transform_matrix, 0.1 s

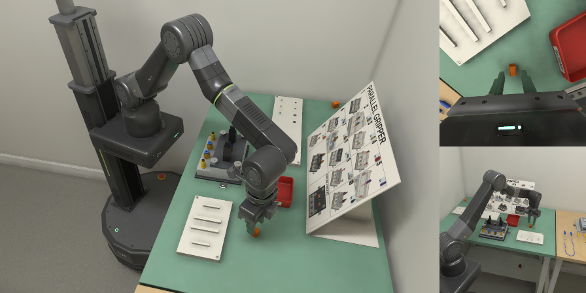R 646 -271 49, 0 0 -100, 21 98 0, 35. Base. Camera 773 -735 774, -33 65 -68, 89 45 -1
matrix: -0.979 0.206 -0.004 0.646 0.206 0.979 0.000 -0.271 0.004 -0.001 -1.000 0.049; gripper: 0.035
base: 0.000 0.000 0.000

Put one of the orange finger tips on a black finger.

matrix: -0.978 0.207 -0.003 0.646 0.207 0.978 0.000 -0.271 0.003 -0.001 -1.000 0.044
